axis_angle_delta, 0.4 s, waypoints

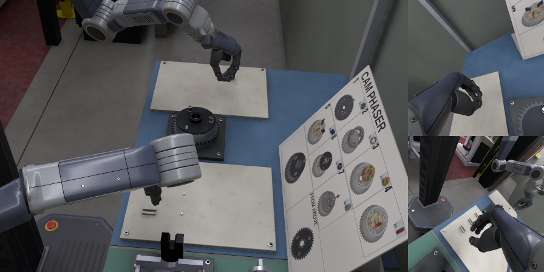R 388 -238 114, 0 0 -100, -34 94 0, 10, tips 15 35 125, 23 59 125, 6 60 125, -10 40 66, -21 39 60. L 511 182 98, 1 0 -100, -91 -41 -1, 2, tips 15 -38 124, 24 -56 125, 6 -54 126, -10 -42 58, -22 -41 52. Base. Camera 487 -793 802, -1 73 -69, 100 6 4

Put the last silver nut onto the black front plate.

right position: 0.0 0.0 0.0; gripper: 1.0; thumb: 0.0 0.1 0.0; index: 0.0 0.0 0.0; middle: 0.0 0.0 0.0; ring: 0.0 0.0 0.0; little: 0.0 0.0 0.0
left position: -5.5 -10.6 -0.2; rotation: 0.02 0.03 1.00 8.9; gripper: 0.0; thumb: 0.0 -0.7 -0.2; index: -0.1 0.4 -0.1; middle: 0.1 0.4 -0.1; ring: 0.0 0.0 0.0; little: 0.0 0.0 0.0
base: 0.0 0.0 0.0
